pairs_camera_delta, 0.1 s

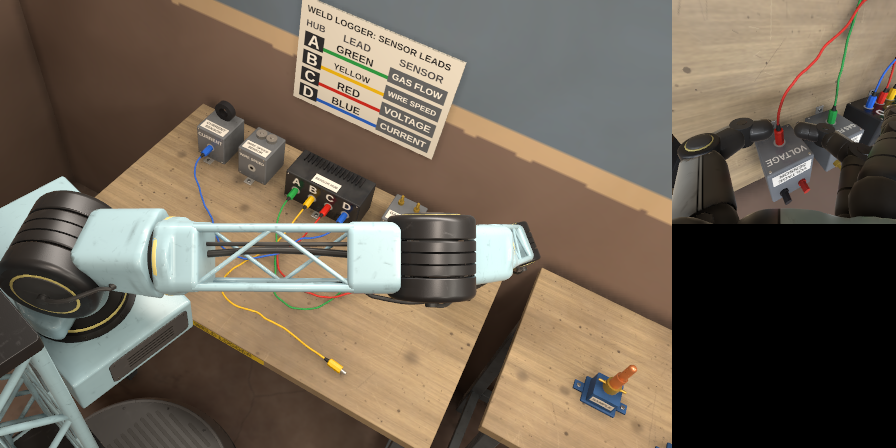R 238 124 1415, -42 29 86, -68 -73 -9, 24, tips 0 -25 157, 30 125 156, 0 23 160, -30 125 156. Base. Camera 1227, 13 -62 -77

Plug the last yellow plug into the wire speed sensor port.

position x=-27 y=+16 z=-22 rotation rx=-3.1 ry=+8.4 rz=+6.3 grip=+2 thumb thumb_x=+0 thumb_y=-1 thumb_z=+0 index index_x=+0 index_y=+0 index_z=+0 middle middle_x=+0 middle_y=+1 middle_z=+0 ring ring_x=+0 ring_y=+0 ring_z=+1
